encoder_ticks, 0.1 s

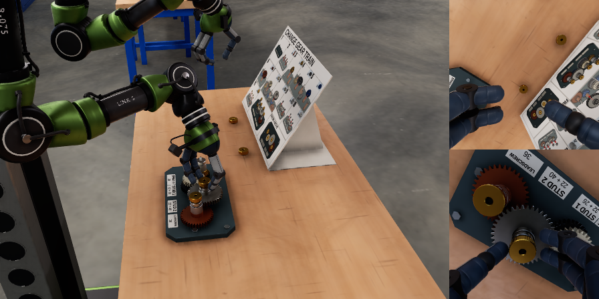R joints -36 -15 107 -40 -88 -95, 354 -107 83, -1 0 -100, -66 75 0, 33, tips 0 -26 146, 12 24 147, -12 24 147. L joints -11 -10 131 -26 -89 -145, 419 203 252, 0 0 -100, 85 52 0, 38, tips 0 28 130, 12 -27 130, -12 -27 131. Torso joints 845. Base. Camera 327 -951 698, 8 84 -53, 99 -10 -2
1634,1877,3261,1596,1043,967,33,0,-26,146,12,24,147,-12,24,147,1921,1929,3544,1755,1032,403,38,0,28,130,12,-27,130,-12,-27,131,845,0,0,2048

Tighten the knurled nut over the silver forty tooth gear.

1669,1811,3311,1671,1299,657,33,0,-26,145,12,25,147,-12,25,147,1921,1930,3543,1756,1032,403,37,0,28,130,12,-27,130,-12,-27,131,845,0,0,2048
